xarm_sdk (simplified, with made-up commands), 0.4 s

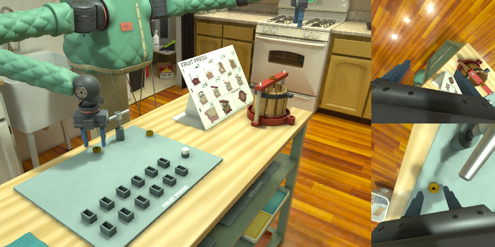R 536 -555 50, 0 0 -100, 73 68 0, 50. L 809 490 364, 0 0 -100, 51 -86 0, 110. Base. Camera 1397 -1096 615, -57 69 -45, 77 63 0
right.set_servo_cartesian([536.3, -555.3, 50.0, 180.0, 0.0, 133.0])
right.set_gripper_position(386)
left.set_servo_cartesian([809.1, 490.2, 363.9, -179.8, -0.2, 30.4])
left.set_gripper_position(850)
base.move(0.0, 0.0, 0.0)

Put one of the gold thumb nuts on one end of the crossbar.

right.set_servo_cartesian([537.4, -552.3, 49.2, 180.0, -0.1, 133.0])
left.set_servo_cartesian([809.8, 490.0, 363.4, -179.9, -0.1, 30.4])
